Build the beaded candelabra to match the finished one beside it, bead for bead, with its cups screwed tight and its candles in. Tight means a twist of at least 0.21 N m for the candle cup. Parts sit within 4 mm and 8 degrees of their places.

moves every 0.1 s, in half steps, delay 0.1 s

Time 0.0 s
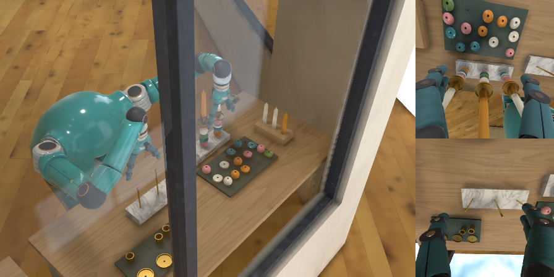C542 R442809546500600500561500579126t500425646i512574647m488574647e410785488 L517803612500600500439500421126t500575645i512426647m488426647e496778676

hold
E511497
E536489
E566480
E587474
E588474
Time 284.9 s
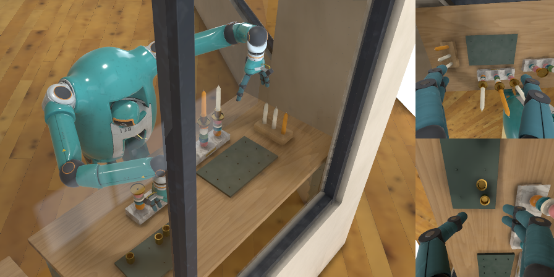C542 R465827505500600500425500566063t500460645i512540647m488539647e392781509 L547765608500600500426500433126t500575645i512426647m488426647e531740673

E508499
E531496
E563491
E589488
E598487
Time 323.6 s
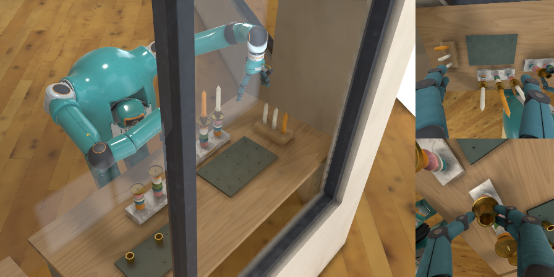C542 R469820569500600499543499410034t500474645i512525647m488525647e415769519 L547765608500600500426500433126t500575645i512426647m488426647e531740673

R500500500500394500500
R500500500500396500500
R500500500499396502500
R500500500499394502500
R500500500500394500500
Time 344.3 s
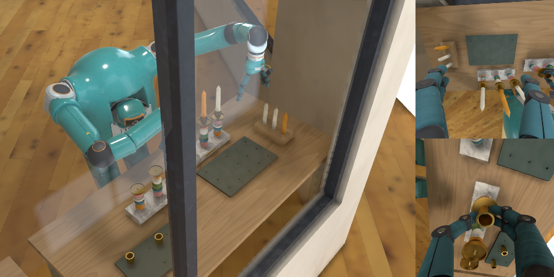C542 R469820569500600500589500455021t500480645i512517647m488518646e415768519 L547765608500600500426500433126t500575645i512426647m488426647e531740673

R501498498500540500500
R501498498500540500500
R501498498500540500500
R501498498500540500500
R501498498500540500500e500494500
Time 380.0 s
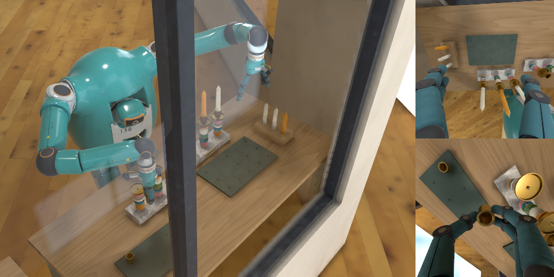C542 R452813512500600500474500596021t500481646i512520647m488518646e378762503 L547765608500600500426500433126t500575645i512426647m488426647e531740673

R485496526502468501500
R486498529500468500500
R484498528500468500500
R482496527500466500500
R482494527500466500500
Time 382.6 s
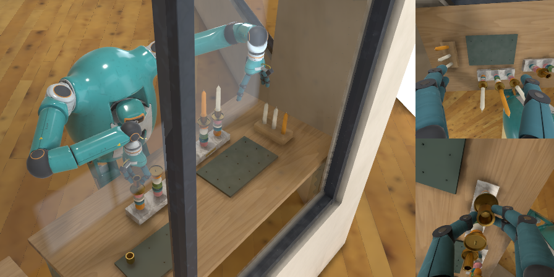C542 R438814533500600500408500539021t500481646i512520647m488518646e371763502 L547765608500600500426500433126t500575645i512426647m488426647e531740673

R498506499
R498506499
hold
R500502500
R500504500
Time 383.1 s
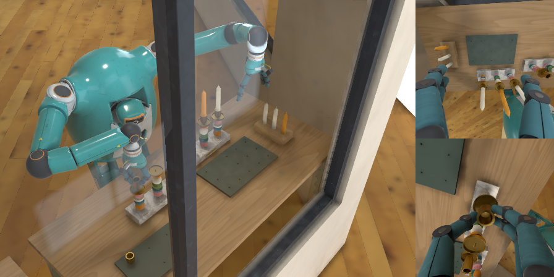C542 R438816533500600500408500539021t500481646i512520647m488518646e370763502 L547765608500600500426500433126t500575645i512426647m488426647e531740673

R500504500
R500504500
R500504500
R500504500e502494501
R500504500
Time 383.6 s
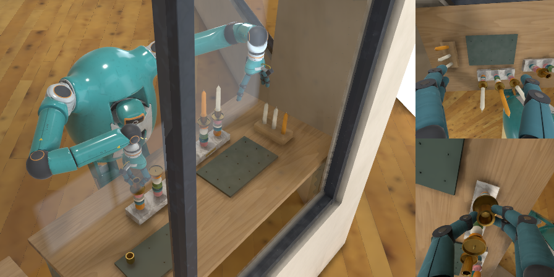C542 R438817533500600500408500539021t500481646i512520647m488518646e370764502 L547765608500600500426500433126t500575645i512426647m488426647e531740673

R500504500
R500504500
R500504500
R500504500
R500504500
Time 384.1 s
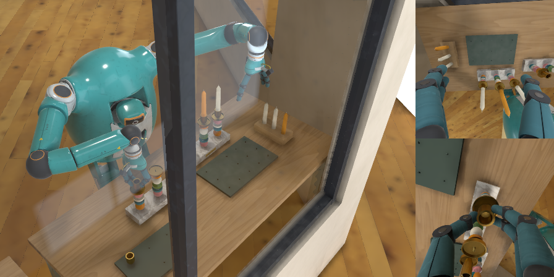C542 R438818533500600501408500539021t500481646i512519647m488519646e370764502 L547765608500600500426500433126t500575645i512426647m488426647e531740673

R499504497
R500500500
hold
hold
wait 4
R498500499500520500500
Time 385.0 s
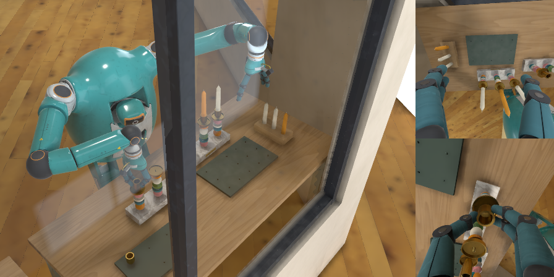C542 R438819533500600500408500539021t500481646i512519647m488519646e370764502 L547765608500600500426500433126t500575645i512426647m488426647e531740673

R499500497500554500500
R499502497500576500500
R498502499499582502500
R498500499499582502500
R498502499500582500500
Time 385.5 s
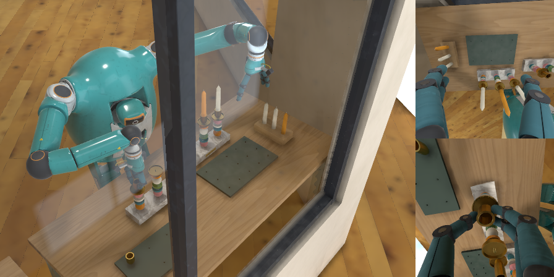C542 R438819533499600500444500583021t500481646i512519647m488518646e370764502 L547765608500600500426500433126t500575645i512426647m488426647e531740673

R498502499500582500500
R498502499500580500500
R498500499500582500500
R498500499500582500500
R497502501500582500500
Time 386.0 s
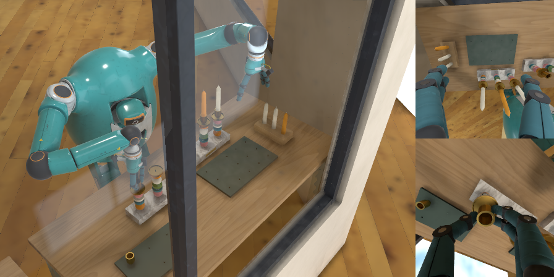C542 R438819533500600500519500598021t500481646i512519647m488518646e370765502 L547765608500600500426500433126t500575645i512426647m488426647e531740673

R497502501500584500500
R497500501500582500500
R499500502500582500500
R499500502500582500500
R499500502500582500500
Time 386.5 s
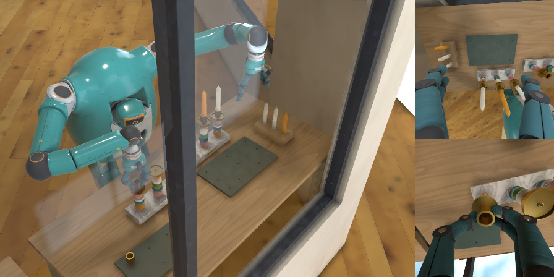C542 R437819533500600500583500556021t500481646i512519647m488518646e370766502 L547765608500600500426500433126t500575645i512426647m488426647e531740673

R499502502500582500500
R499502502500582500500
R499500502500582500500
R499500502500582500500
R501502503500582500500
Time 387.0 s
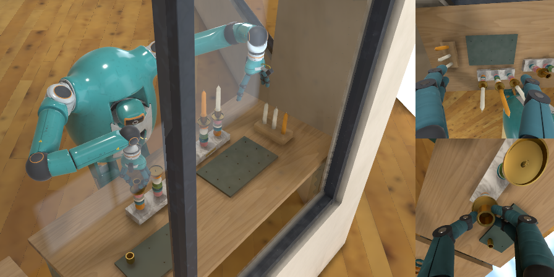C542 R437819533500600500598500482021t500481646i512519647m488518646e369766502 L547765608500600500426500433126t500575645i512426647m488426647e531740673

R501502503500582500500
R502500501500584500500
R502500501500584500500
R502500501500582500500
R502500501500582500500
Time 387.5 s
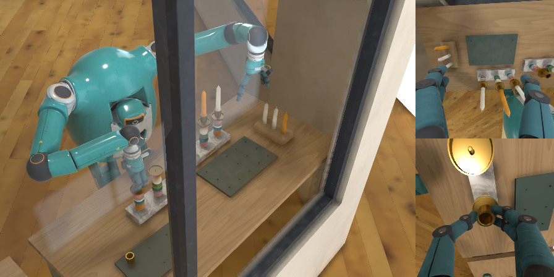C542 R437819534500600500557500418021t500481646i512519647m488518646e370767502 L547765608500600500426500433126t500575645i512426647m488426647e531740673

R502502501500582500500
R502502501500582500500
R502500501500582500500
R503500499499582502500
R503502499499582502500
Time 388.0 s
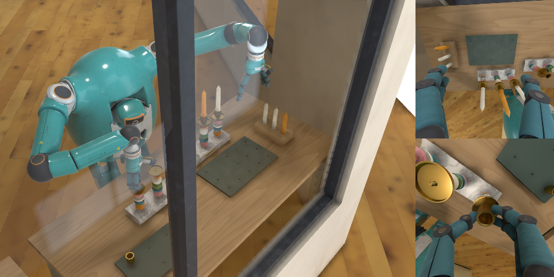C542 R437819534500600500483500401021t500481646i512519647m488518646e370768502 L547765608500600500426500433126t500575645i512426647m488426647e531740673

R503502499500582500500
R501500498500560500500
R501500498500528500500
hold
hold
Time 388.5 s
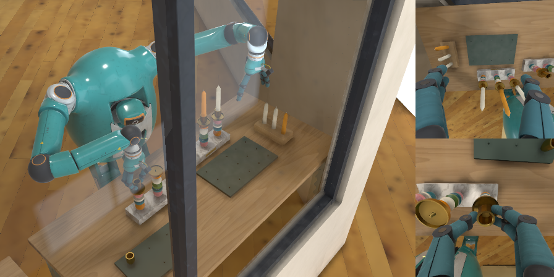C542 R438819534499600500437500422021t500481646i512519647m488518646e371769502 L547765608500600500426500433126t500575645i512426647m488426647e531740673

Rt500507498i500494499m500496499
Rt500502500i500498500m500499500
R500502500t500499500i500501500m500501500
Rt500498500i500502500m500502500
Rt500497500i500504500m500504500
Rt500495500i500505500m500505500
R500500500t500495499m500505500
Ri500502499m500503500
Rt500499499m500501500
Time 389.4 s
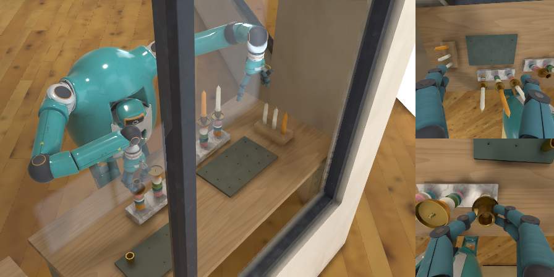C542 R438819534500600500437500422032t500475646i512524647m488524647e371769502 L547765608500600500426500433126t500575645i512426647m488426647e531740673

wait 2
R499500497
R497500496500490500500
R499502497500452500500
R500502500500414500500
R500500500500398500500
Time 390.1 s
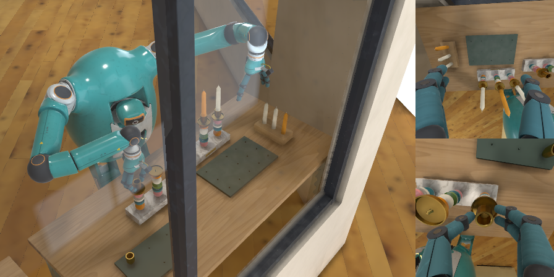C542 R437819533500600500450500413034t500474645i512525646m488525647e370769502 L547765608500600500426500433126t500575645i512426647m488426647e531740673

R500500500500394500500
R500500500500394500500
R500500500500396500500
R500500500500396500500
R500500500502396501500e498492499
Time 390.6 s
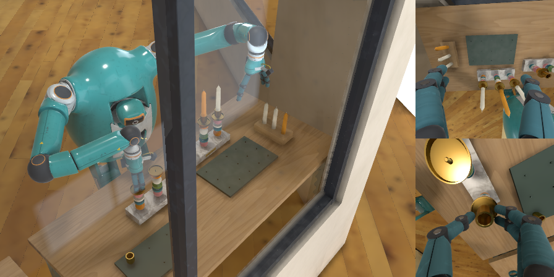C542 R437819533500600500545500411034t500474645i512525646m488525647e370769502 L547765608500600500426500433126t500575645i512426647m488426647e531740673

R500500500502396501500
R500500500500394500500
R500500500500394500500
R502500501500396500500
R502498501500396500500
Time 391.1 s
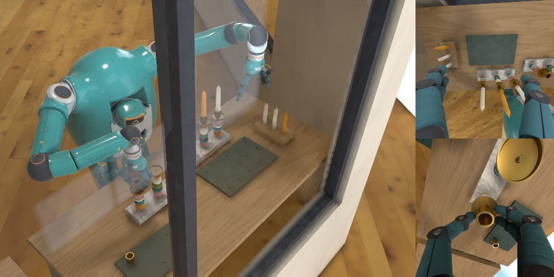C542 R437819533499600500599500489034t500474645i512525646m488525647e370768502 L547765608500600500426500433126t500575645i512426647m488426647e531740673

R499500502500396500500
R500500500502396501500
R500500500502396501500
R500500500500394500500
R500500500500394500500
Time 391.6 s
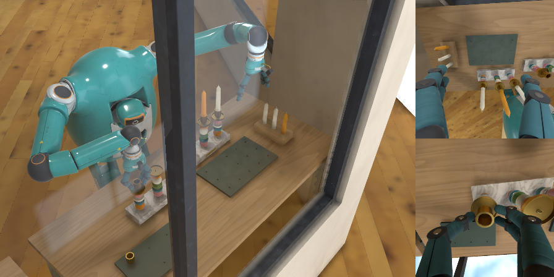C542 R437819533499600500563500577034t500474645i512525646m488525647e370768502 L547765608500600500426500433126t500575645i512426647m488426647e531740673

R500500500500396500500e498492499
R500502500500396500500
R500500500500396500500
R500502500502394501500
R500500500500394500500
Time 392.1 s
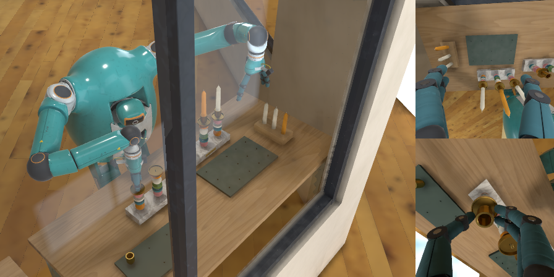C542 R437819533500600500469500595034t500474645i512525646m488525647e370767502 L547765608500600500426500433126t500575645i512426647m488426647e531740673

R500500500500394500500
R501500498500396500500
R501500498500396500500
R500500500500394500500
R500500500500404500500
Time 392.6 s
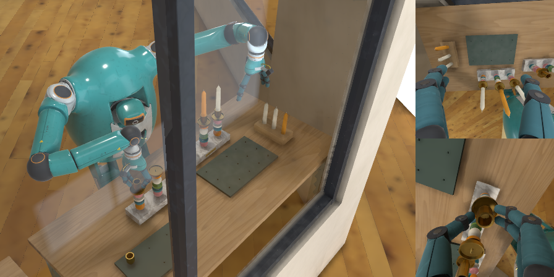C542 R438819533500600500403500526034t500474645i512525646m488525647e370767502 L547765608500600500426500433126t500575645i512426647m488426647e531740673

R500500500500444500500
hold
hold
hold
R499500502
R498500504
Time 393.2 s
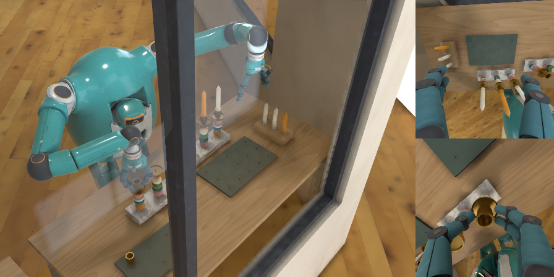C542 R438819533500600500402500481034t500474645i512525646m488525647e370767502 L547765608500600500426500433126t500575645i512426647m488426647e531740673

R498500504
hold
hold
Rt500504500i500496500m500496500
Rm500495500
Rt500504500i500496500m500495500
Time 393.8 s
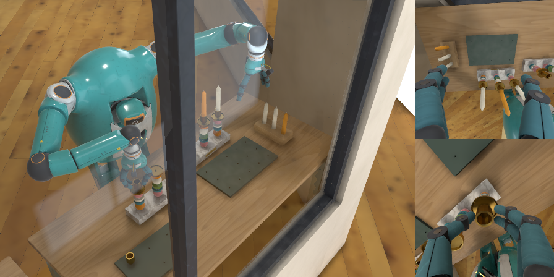C542 R437819534500600500402500481031t500475645i512524646m488524647e370767502 L547765608500600500426500433126t500575645i512426647m488426647e531740673

Rt500499500i500496500m500495500
Rt500499500i500496500m500495500
R500500500i500496500m500495500
Ri500496500m500495500
Ri500501500m500495500
Rt500502499i500499499m500498499
Rt500507498i500496498m500496498
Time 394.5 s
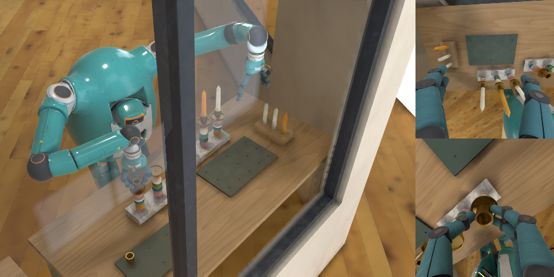C542 R437819534500600500402500481023t500477645i512518646m488516647e370767502 L547765608500600500426500433126t500575645i512426647m488426647e531740673

Rt500508497i500494498m500495497
Rt500506499i500495499m500495498
Rt500506499i500494499m500494498
hold
Rt500506498
Ri500494498
hold
R500500500500504500500t500507498
R500500500500534500500
R502502501500566500500i500493498m500494498
R502502501500578500500
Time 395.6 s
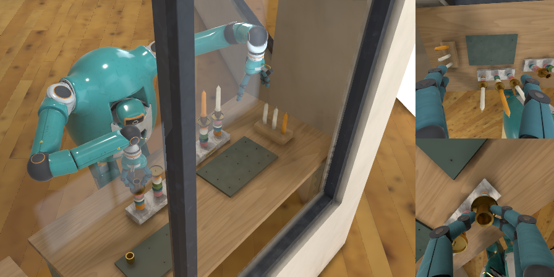C542 R437819534500600500400500499022t500478645i512518646m488515646e370767502 L547765608500600500426500433126t500575645i512426647m488426647e531740673

R500502500500582500500t500508498m500493498
R500502500500582500500
R501500498500582500500t500509497i500493498
R501500498500582500500
R500502500500582500500
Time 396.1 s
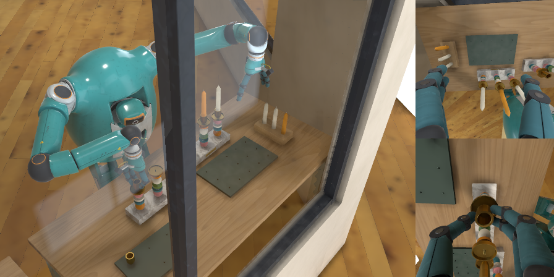C542 R438819534500600500428500569021t500478645i512517646m488515646e371768502 L547765608500600500426500433126t500575645i512426647m488426647e531740673

R500502500500582500500
R500502500500582500500
R498500499500582500500
R498500499500582500500
R498502499500582500500
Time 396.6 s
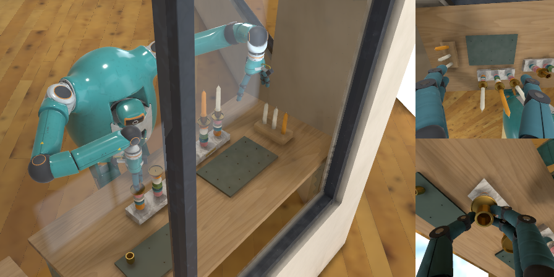C542 R438819534500600500497500600021t500478645i512517646m488515646e371769502 L547765608500600500426500433126t500575645i512426647m488426647e531740673

R498502499500582500500
R498502499500582500500
R498502499500582500500
R497500501500582500500
R497500501500582500500
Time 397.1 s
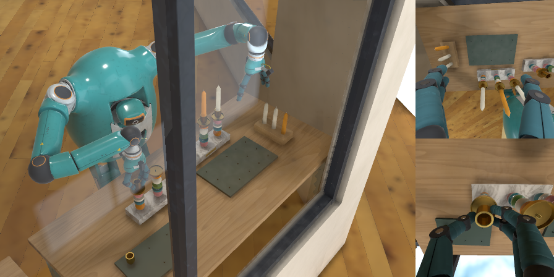C542 R438819533500600500568500573021t500478645i512517646m488515646e370770502 L547765608500600500426500433126t500575645i512426647m488426647e531740673

R499502502500582500500
R499502502500582500500
R499500502500582500500
R499500502500582500500
R499502502500582500500
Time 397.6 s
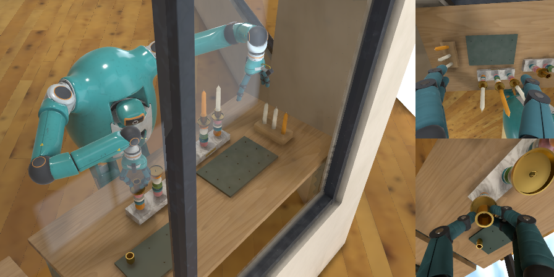C542 R438819533500600500600500504021t500478645i512517646m488515646e370771502 L547765608500600500426500433126t500575645i512426647m488426647e531740673

R499502502500582500500
R498500504500582500500
R498500504502582501500
R499502502502580501500
R501502503500580500500
